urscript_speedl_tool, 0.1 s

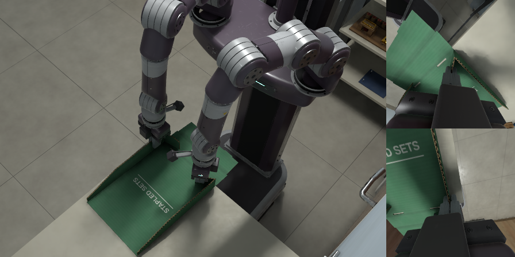R -54 1294 789, 0 100 0, -70 0 71, 7. L 89 1285 660, 0 100 0, -17 0 -99, 2. Base. Camera 2192, 4 84 55, 100 -5 0

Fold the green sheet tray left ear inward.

speedl(in_tool([0.000, 0.000, 0.000, 0.00, 0.00, 0.00]), a=5) # right
rq_move(242) # right
speedl(in_tool([0.000, 0.000, 0.000, 0.00, 0.00, 0.00]), a=5) # left
rq_move(244) # left
set_base([0.000, 0.000, 0.00])
